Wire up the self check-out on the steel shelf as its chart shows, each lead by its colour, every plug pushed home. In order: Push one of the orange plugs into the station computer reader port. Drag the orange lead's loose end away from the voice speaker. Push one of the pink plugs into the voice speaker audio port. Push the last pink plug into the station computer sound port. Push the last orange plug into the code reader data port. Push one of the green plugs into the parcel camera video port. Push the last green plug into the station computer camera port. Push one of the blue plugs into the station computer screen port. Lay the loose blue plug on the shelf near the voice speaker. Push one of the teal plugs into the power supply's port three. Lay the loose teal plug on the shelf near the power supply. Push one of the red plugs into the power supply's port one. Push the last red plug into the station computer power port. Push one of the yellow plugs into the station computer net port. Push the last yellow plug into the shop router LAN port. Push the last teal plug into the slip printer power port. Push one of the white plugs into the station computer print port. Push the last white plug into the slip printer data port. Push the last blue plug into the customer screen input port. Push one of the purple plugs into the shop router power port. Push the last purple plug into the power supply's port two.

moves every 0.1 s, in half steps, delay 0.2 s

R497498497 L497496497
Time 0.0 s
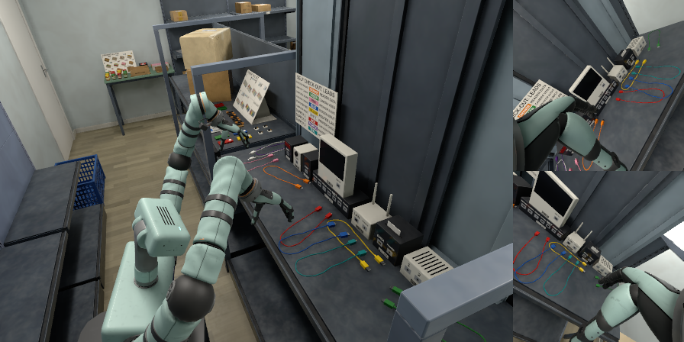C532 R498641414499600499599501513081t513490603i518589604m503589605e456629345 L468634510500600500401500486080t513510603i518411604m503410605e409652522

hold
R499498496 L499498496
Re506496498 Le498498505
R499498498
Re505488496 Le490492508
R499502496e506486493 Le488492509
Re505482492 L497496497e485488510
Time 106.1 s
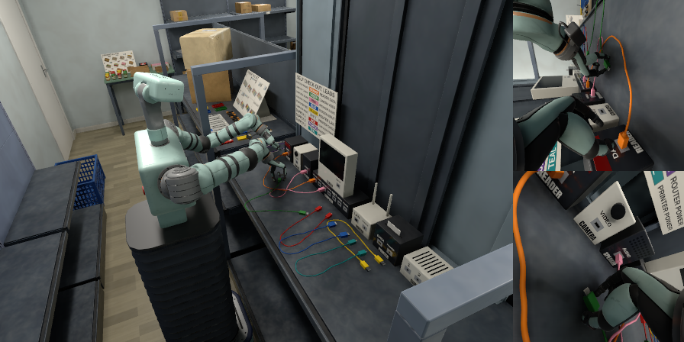C532 R512714570500597475600501502018t513518604i513560605m506537562e478648509 L514695618562575523464501593014t514480604i513442606m506464562e414682616

R498472490m500500501
R503452486
R505446485
R503454486
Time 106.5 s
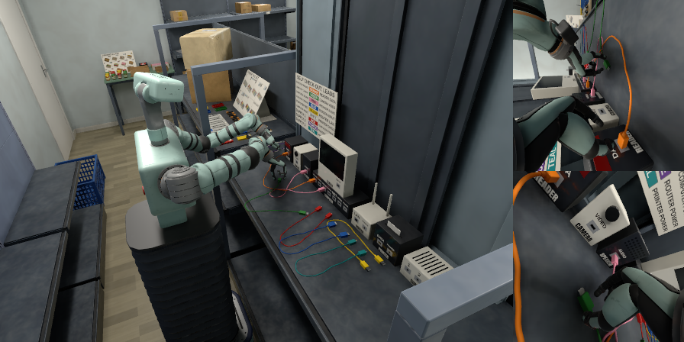C532 R513709569500597475600501502017t513518604i513560605m505536562e482643507 L514695618562575523464501593014t514480604i513442606m506464562e414682616

R501468491
R500484494
R499494496
hold
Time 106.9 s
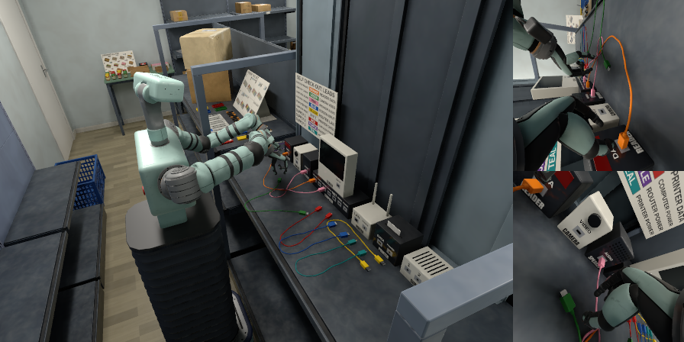C532 R514702568500597475600501502017t513518604i513560605m505536562e485639505 L514695617562575523464501593014t514480604i513442606m506464562e414682616

hold
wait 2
R500496494
hold
R498496494
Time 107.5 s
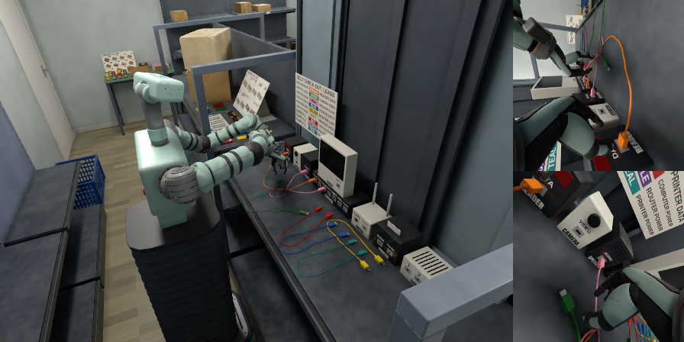C532 R514702568500597475600501502017t513518604i513560605m505536562e485639504 L514695618562575523464501593014t514480604i513442606m506464562e414682616

hold
hold
R499494487497496499500
R499490475496490500500
R499486458496480500500
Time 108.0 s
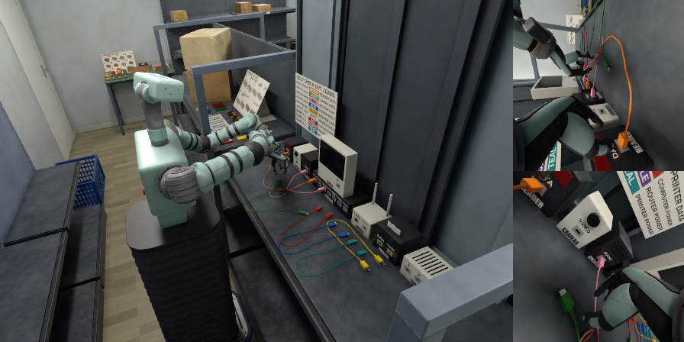C532 R514702567500597475600501502017t513518604i513560605m505536562e486638504 L514695618562575523464501593014t514480604i513442606m506464562e414682616

R500484444493472498500
R502484437489468498500
R501484435489466498500 Lt499502501i499498500
R501484435489466498500 L498496488500494500500
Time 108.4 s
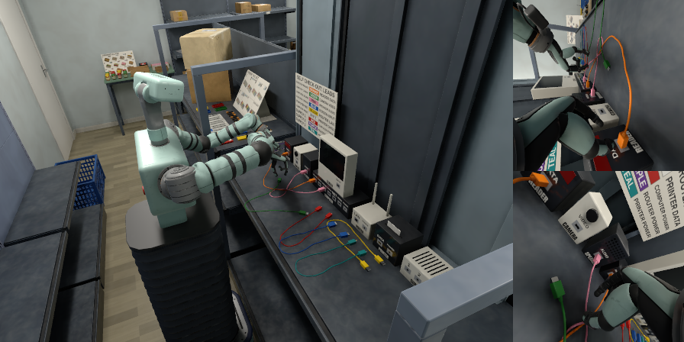C532 R514700558506595471598499519017t513518604i513560605m505536562e495633492 L514695618562575523464501593014t514480604i513442606m506464562e414682616

R501486435489466498500 L496496478502488499500t499501500
R503486435488466496500 L494492462502480499500i500499500
R505488434490466495500 L494488445502474499500e493524481
R507488433490466495500 L497490435502470499500
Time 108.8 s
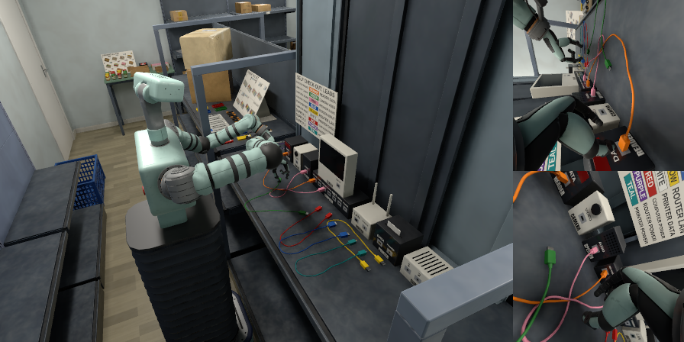C532 R515697544517593466590499544017t513518604i513560605m505536562e503629476 L514695615560575528458500591016t513481605i512440606m506464562e413685615

R507490433490466495500e515486428 L500490432501466497500
R507492435492466495500 L497492430501464497500
R509490434491466493500 L495494431501464497500
R509490434491466493500 L498498432501466497500
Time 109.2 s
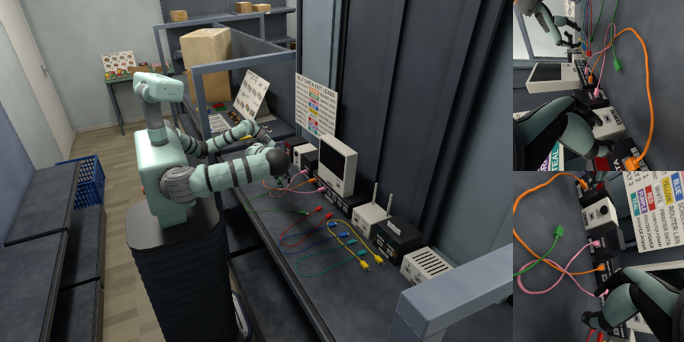C532 R517695530531589466575500567017t513518604i513560605m505536562e506626459 L513694601552574542438500578016t513481604i513440606m506464562e413691608

R509492434493466492500 L498500434504466499500e530534433
R509492434495466491500 L498500432504464499500
R509490434495466491500 L496504433502464499500
R509492434494466489500 L496508433502464499500e529518429
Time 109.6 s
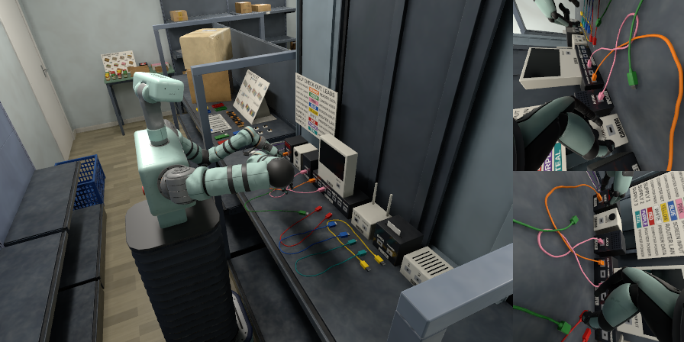C532 R521693514546584472551500586017t513518604i513560605m505536562e506625439 L513694585538573557417500556016t513481604i513440606m506464562e419698594

R509494434496466489500 L497512435504466499500e529506446
R509494434496466491500 L498516439504468499500e530496461
R510492436496466491500 L499518447502470499500e531492469
R510490436498466490500 L500514461502476499500e525492476
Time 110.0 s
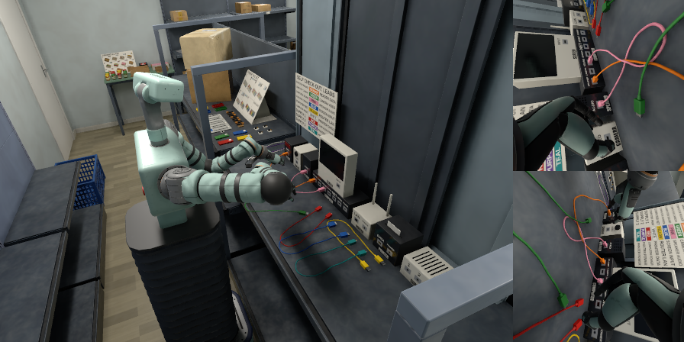C532 R523692501557580482530500595017t513518604i513560605m505536563e499623418 L512696573525571566407500536016t513481604i513440606m506464562e425700582

R508490437498466490500 L499508475500486500500e516494481
R507490440498468490500 L498500488500494500500e509496490
R505490447501470491500
R504490460500478494500
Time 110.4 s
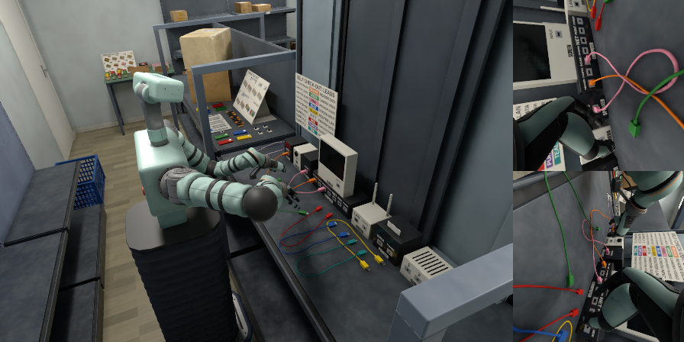C532 R527690486567574499502500600017t513518604i513560605m505536563e487620401 L512699565514570570402500520016t513481604i513440606m506464562e429699578

R502492476500486496500
R501496491
R499498498500498500500
hold
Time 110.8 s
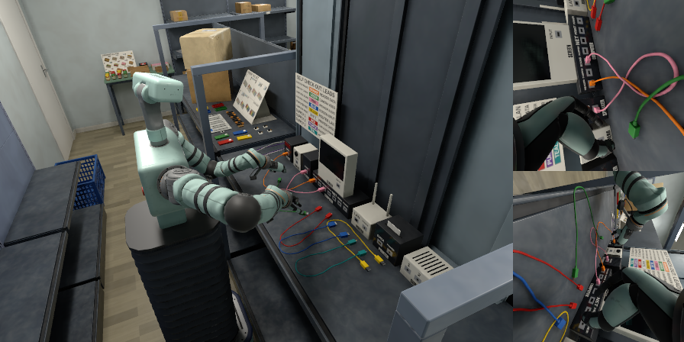C532 R528689480570571508490500599017t513518604i513560605m505536563e480618395 L512699565515570570402500521016t513481604i513440606m506464562e429699578

hold
hold
hold
R497496503
R497496508 L494498502
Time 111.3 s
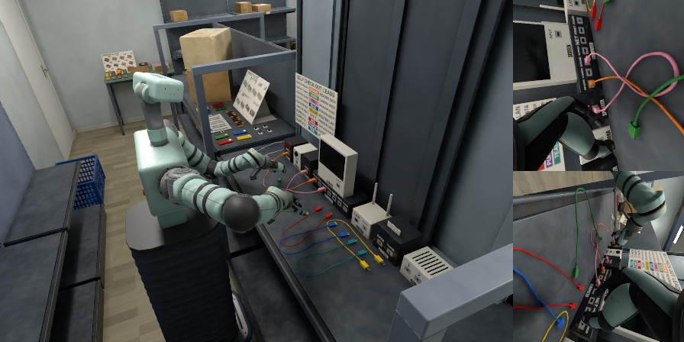C532 R528689480570571508489500599017t513518604i513560605m505536563e480618395 L512699565515570570402500521016t513481604i513440606m506464562e429699578

hold
hold
hold
L498508507496498500500e501494515
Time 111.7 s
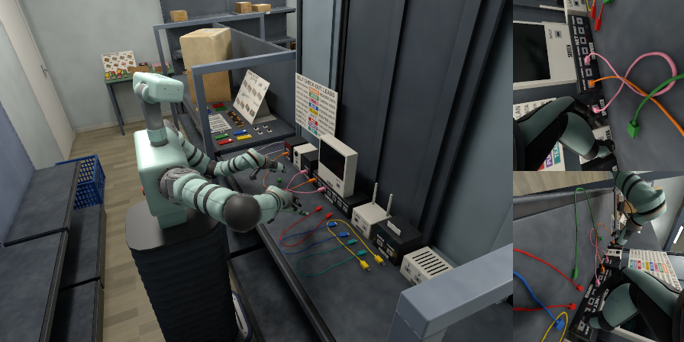C532 R528689480570571508489500599017t513518604i513560605m505536563e481618395 L512700565515570569402500521016t513481604i513440606m506464562e429699578

L500522511494498500500e501490532
L500536517492496501500e498490539
L502546521488496502500e491496531
L500544517490498502500
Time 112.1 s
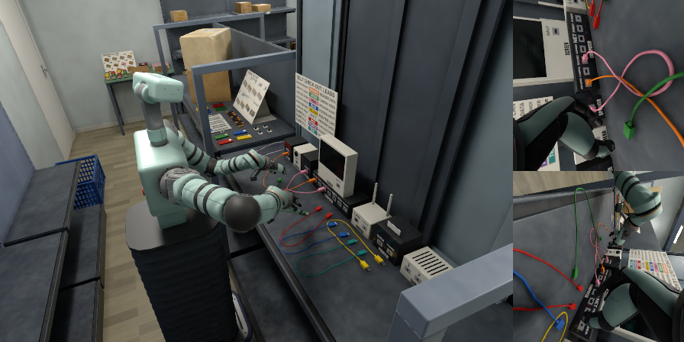C532 R528689480570571508489500599017t513518604i513560605m505536563e481618395 L512705567513573567402500519016t513481604i513440606m506464562e429697583

L497536508
L497526503497500499500
L496514501
L496506501
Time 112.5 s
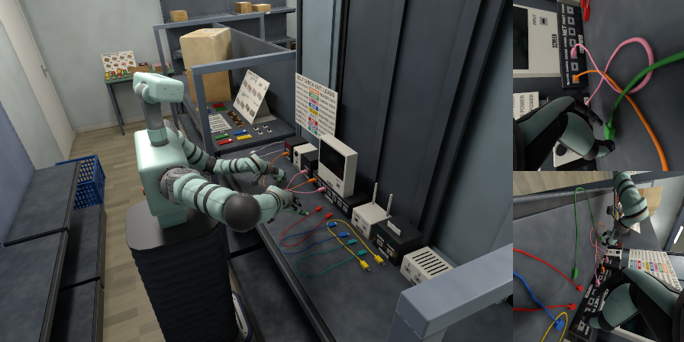C532 R528689480570571508489500599017t513518604i513560605m505536563e480618395 L513714569512576564402500518016t513481604i513440606m506464562e426698586

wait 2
Lt500498500i500504500
Lt500495500i500506500
hold
Li500507499
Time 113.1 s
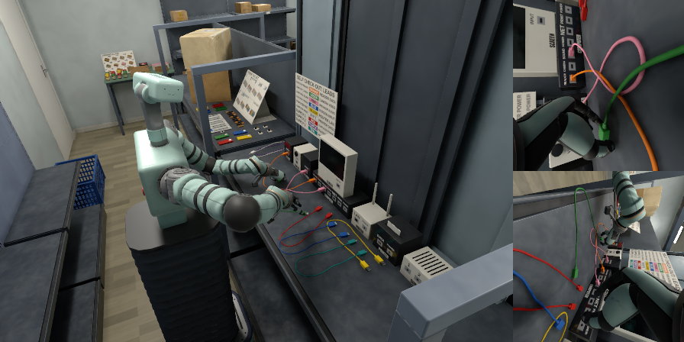C532 R528689480570571508489500599017t513518604i513560605m505536563e481618395 L512715569512576563402501518015t512480604i513441606m506464562e426698586

Lt501496500i501507500
hold
Lt501496500i501505500
Lt500499500
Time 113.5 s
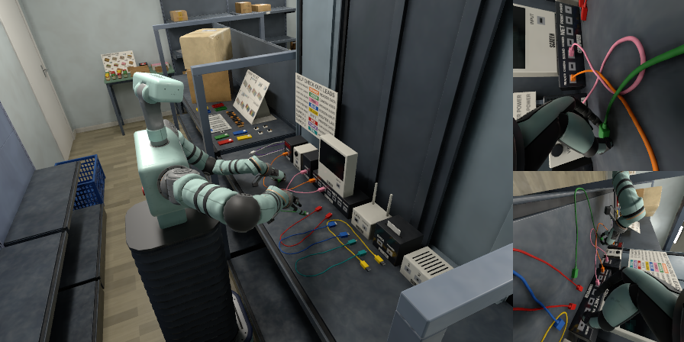C532 R528689480570571508489500599017t513518604i513560605m505536563e481618395 L513714569512576563402501518006t513475604i513448606m506464562e426698586

Lt501493498i502510497m500500498
Lt501487496i503515494m500500497
Lt501484495i503517493
Lt501484495i502518493m500500497
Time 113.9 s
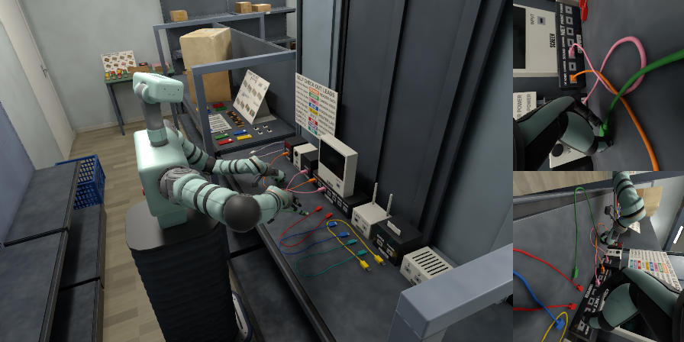C532 R528689480570571508489500599017t513518604i513560605m505536563e481618395 L513714569512576563402501518005t513475604i513450606m506464561e426698586

Li502517493m500500497
Lt502486496i503514495
Lt502491497i502509497m500500497
L496494501t501491498
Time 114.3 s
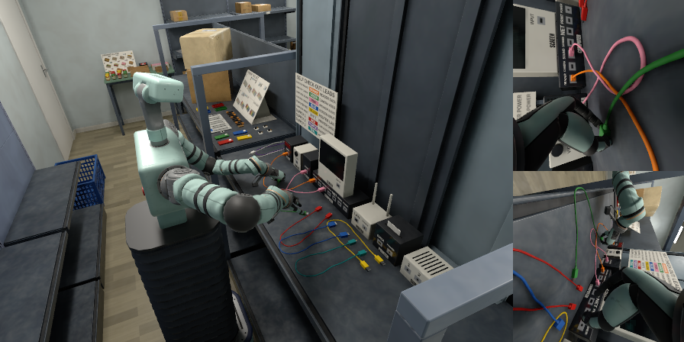C532 R528689480570571508489500599017t513518604i513560605m505536563e481618395 L513715569512576563402501518004t512474604i513451605m506464558e426698586

L494488500t501489497i501510497m500500497
L489474500500504500500t501491497i501508497
L487456501501510502500t501492498m500499498
L485446506501518502500
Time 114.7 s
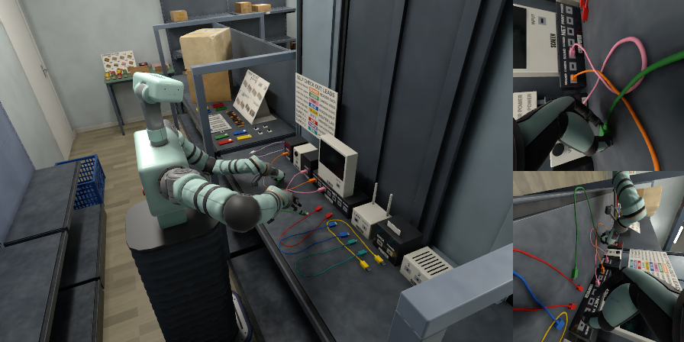C532 R528689480569571508489500599017t513518604i513560605m505536563e481618395 L512712569513577563402501519004t513474604i513451606m506464554e425698586

L483442513500526500500e494482541
L486444520500532500500t501491498e492476557
L490452525500534500500t501489497i501510497e487472561
L494462530500536500500t501487496i501512496
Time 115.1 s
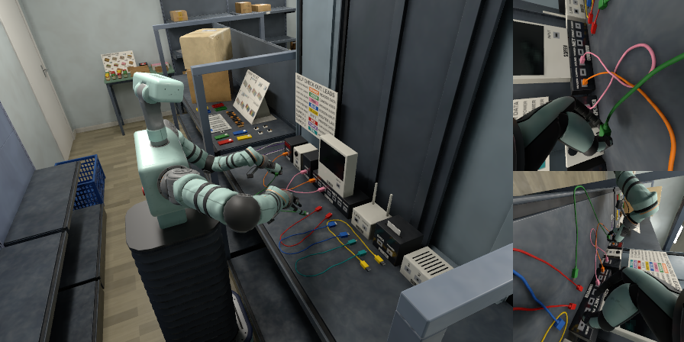C532 R528689480570571508489500599017t513518604i513560605m505536563e481618395 L509702570522576561406500534005t513475604i513451605m506463553e424695594

L499470532498536501500t501486496i502513496
L502478533498536501500t502485495i503515494m500500499
L507482536500538500500t502483494i503517493
L512490538500538500500
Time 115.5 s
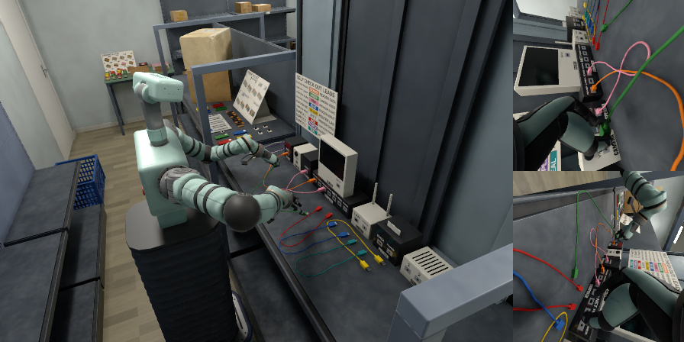C532 R528689480570571508489500599017t513518604i513560605m505536563e481618395 L509695576537577552419500558005t513474604i513451606m506463553e420688607

L518496540498536501500
L521504539498536501500t502484495
L525510538499536498500
L528514534499536498500
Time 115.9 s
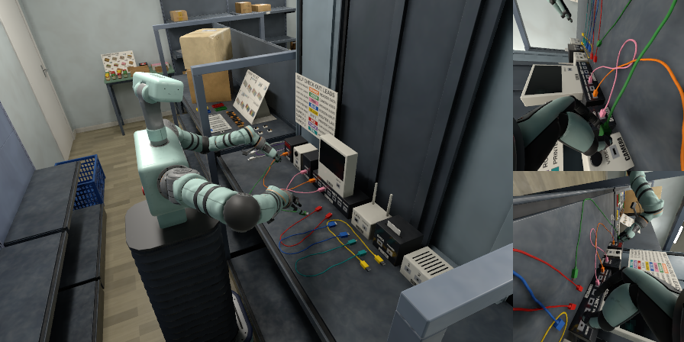C532 R528689480570571508489500599017t513518604i513560605m505536563e481618395 L513693584550577540438499579004t513474604i513451606m506463553e417680616

L528516530500532500500
L526514522500524500500
L518512514499514498500
L511506506499506498500
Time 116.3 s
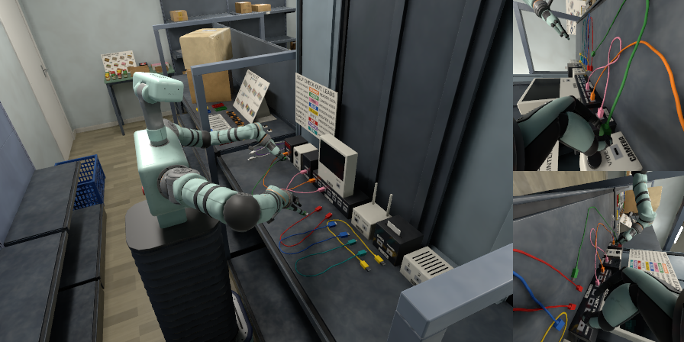C532 R528689481570571508489500599017t513518604i513560605m505536563e481618395 L521698592559577525461500592004t513474604i513451605m506463553e419676618

Lt501486496i502514495
Lt501490497i502509497
Lt501492498i501507498
hold
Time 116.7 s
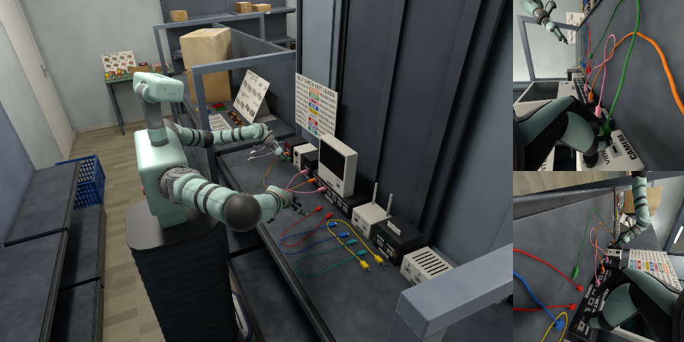C532 R528689481570571508489500599017t513518604i513560605m505536563e480618395 L522699592560577523464501593005t513474604i513451606m506463553e420676617

Lm500500501
L501504502501504502500
L507516506498508505500
L514524508495510508500
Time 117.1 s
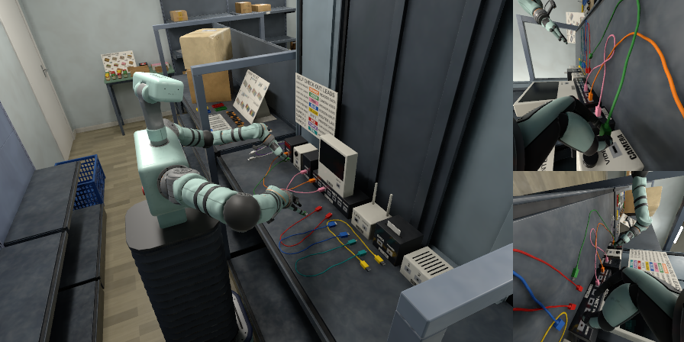C532 R528689481570571508489500599017t513518604i513560605m505536563e481618395 L522699593560577522465500594005t513474604i513450606m506463553e421676617

L520528507495510508500
L520522507496508506500
L517510504499504503500i501509497
L510500503t500492498
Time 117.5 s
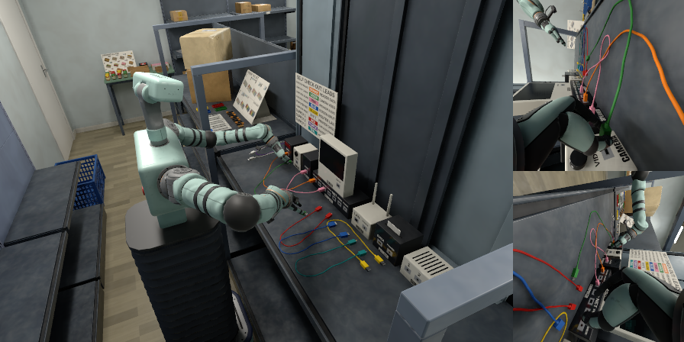C532 R528689481570571508489500599017t513518604i513560605m505536563e481618395 L527706594556581515471502596005t513474604i513450606m506463553e426675614

L503496501
hold
hold
hold
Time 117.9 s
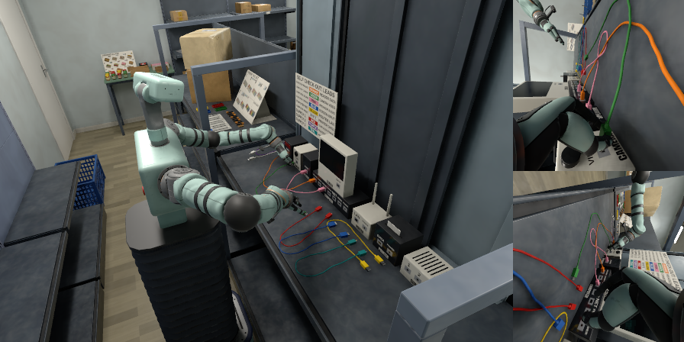C532 R528689480570571508489500599017t513518604i513560605m505536563e480618395 L528706594556581515472502596005t513475604i513451606m506463553e428675613

L501498502
L503498503
L508496503
L510496505
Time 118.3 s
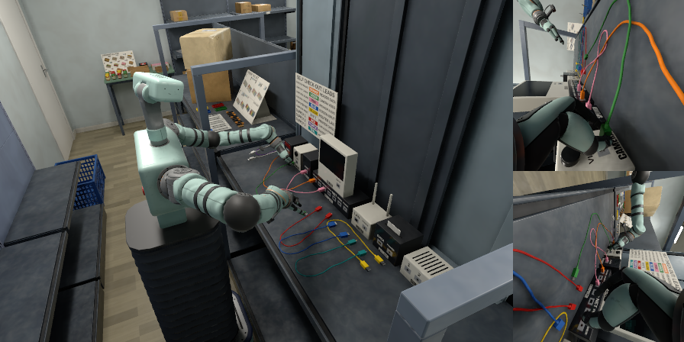C532 R528689481570571508489500599017t513518604i513560605m505536563e480618395 L529706595556581515472502596005t513475604i513451606m506463553e429675612

L510496505
L508496503
Lt500491497
Lt500489497i502510497
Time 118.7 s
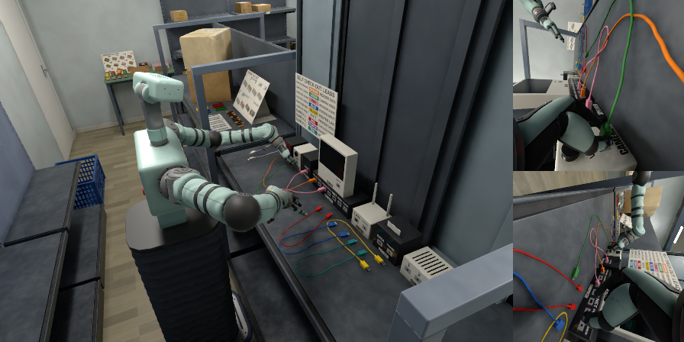C532 R528689480570571508489500599017t513518604i513560605m505536563e480618395 L531706596556581515472502596005t514475605i513451606m506463553e431674611

Lt499488496i502512496
Lt499486496i502514495m500500499
Lt499485495i502515494
L501498502t500481493i504519491
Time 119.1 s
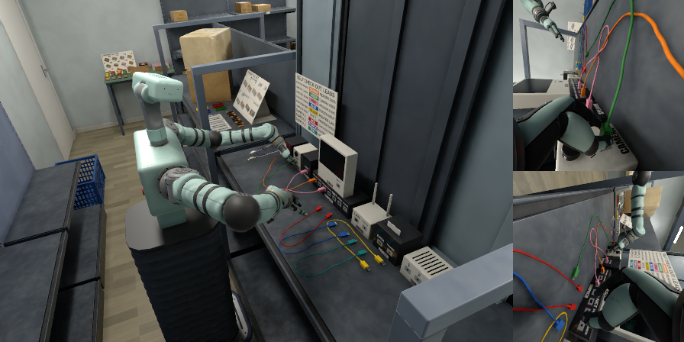C532 R528689480570571508489500599017t513518604i513560605m505536563e481618395 L531706596556581515472502596005t514474604i513451606m506463553e431674611

L506500504500502500500t501475489i505525487
L512500508t501474489i505525487
L514500510500502500500t501474489
L516500509
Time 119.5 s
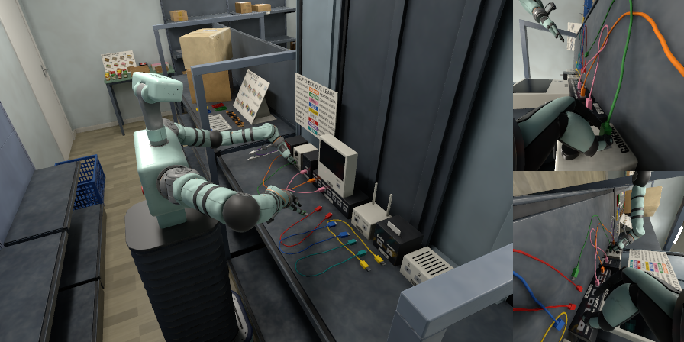C532 R527688480570571508489500599017t513518604i513560605m505536563e481618395 L532706596556582514473502596004t514473604i513451605m506463553e433673610

hold
Lt499475489i505526487
hold
hold
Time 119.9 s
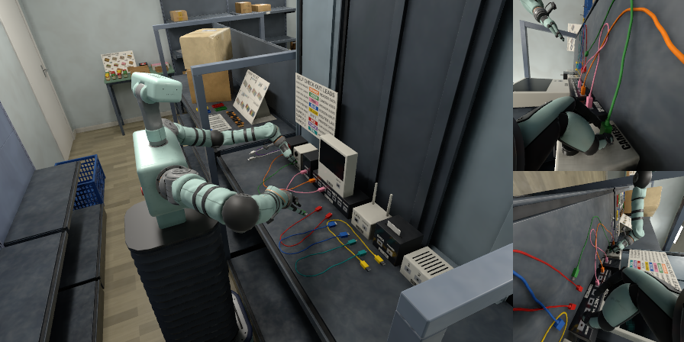C532 R527688480570571508489500599017t513518604i513560605m505536563e481618395 L533706597556582514473502596003t516473604i513451605m506463552e434672609

L504502505t499487496i503514495
L501502504t500501500i501500500
L499502503t500501500i500499500
Lt500502500i499499500
Lt500502500i499499499
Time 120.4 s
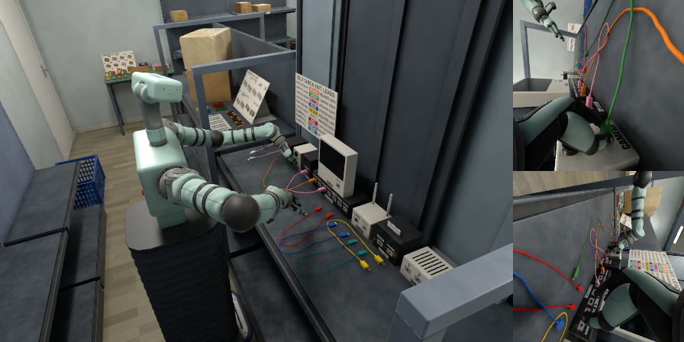C532 R528689480570571508489500599017t513518604i513560605m505536563e481618395 L534706597556581514473502596006t516474604i514448606m506463552e434673610

Lt500503500i500498499
Lt498506500i499493499m500501504
Lt498504500i499492499m500500505
L491494499i499495500m500500505
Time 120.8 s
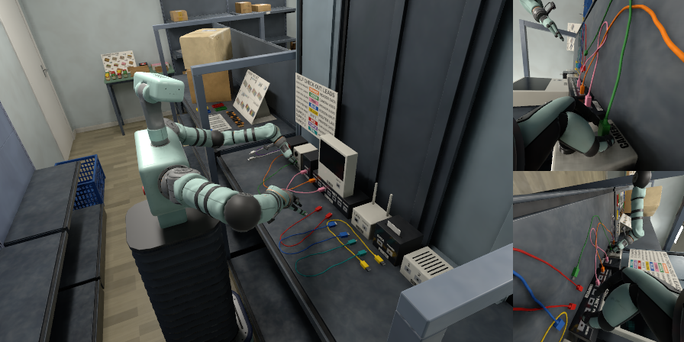C532 R528689481570571508489500599017t513518604i513560605m505536563e480618395 L534707597556582514473502596010t516477604i513446605m506463553e434673610

L488490496t498500500i500499500m500500505
L483484494m499500505
L475478490501498497500
L468466489503492497500
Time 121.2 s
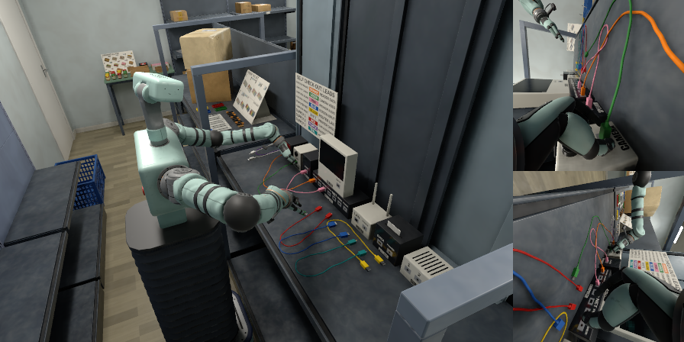C532 R528689480570571508489500599017t513518604i513560605m505536563e480618395 L532705596556581514473501596014t513480604i513441605m506463560e431673611

L465454486503488497500m500500501
L467458487502488495500
L475468490502492495500
L487482494
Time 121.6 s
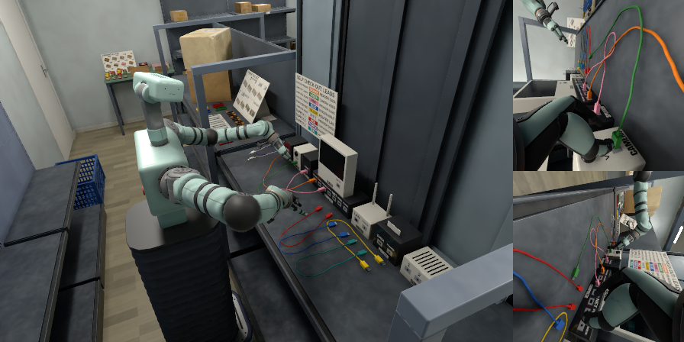C532 R528689480570571508489500599017t513518604i513560605m505536563e480618395 L525697593557579521466500594014t513479604i513441605m505463562e424673617

hold
hold
L498498501
hold
